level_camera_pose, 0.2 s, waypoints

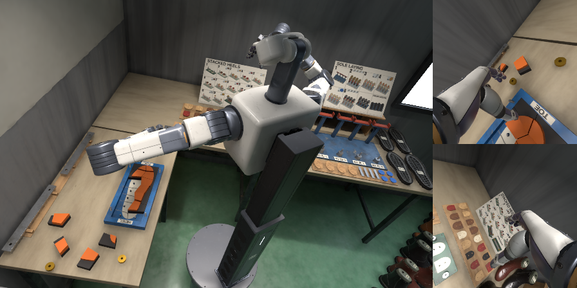R 313 619 1349, 0 100 0, -50 0 86, 96, tips 15 -12 123, 21 106 124, 4 106 125, -13 107 122, -28 104 102. L -252 969 892, -6 100 1, 89 6 -44, 88, tips 15 5 124, 24 -98 126, 7 -98 126, -10 -40 66, -21 -39 59. Camera 1066, 11 68 73, 99 -16 0
R578655587500600500450500586096t500500500i500500500m500500500r500500500l500500500 L437742473494600501589506456088t500500500i500500500m500500500r500500500l500500500

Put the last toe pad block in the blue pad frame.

L431740482493600503588508454089
